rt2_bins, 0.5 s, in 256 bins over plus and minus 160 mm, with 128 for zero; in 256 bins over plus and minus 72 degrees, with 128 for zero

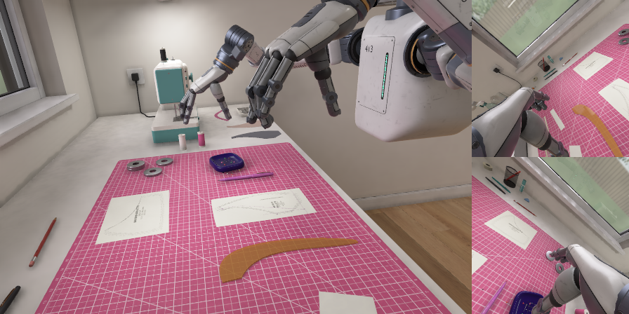R 521 -104 176, 0 0 -100, 100 0 0, 96, tips 15 -12 123, 21 106 124, 4 106 125, -13 107 122, -28 104 102. L 416 331 283, 0 0 -100, -100 0 0, 93, tips 15 12 123, 19 -106 124, 4 -86 123, -13 -92 122, -28 -99 105. Camera 550 739 391, -11 -92 -37, -99 14 -6

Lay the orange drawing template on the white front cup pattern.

0 128 128 128 128 128 128 0 128 128 128 128 128 128 128 128 128 128 128 128 128 128 128 128 128 128 128 128 128 64 128 128 128 127 128 128 130 143 101 130 148 90 132 162 89
